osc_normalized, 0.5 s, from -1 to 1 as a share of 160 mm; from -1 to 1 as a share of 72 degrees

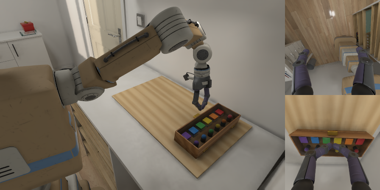R -38 -720 115, -20 -6 -98, 24 -97 1, 0, tips 0 -8 145, 0 7 145. L 453 278 250, 0 0 -100, 0 -100 0, 126, tips 0 75 146, 0 -74 147. Base. Camera -452 -269 577, 75 -32 -58, -40 -92 -1

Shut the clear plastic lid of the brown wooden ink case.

[0.221, 0.057, 0.452, 0.000, 0.000, 0.000, 0.13, 0.000, -0.091, 0.001, 0.000, 0.108, 0.002, 0.001, 0.003, -0.001, 0.000, 0.000, 0.000, -1.00, 0.000, 0.000, 0.000, 0.000, 0.000, 0.000, 0.000, 0.000, 0.000]
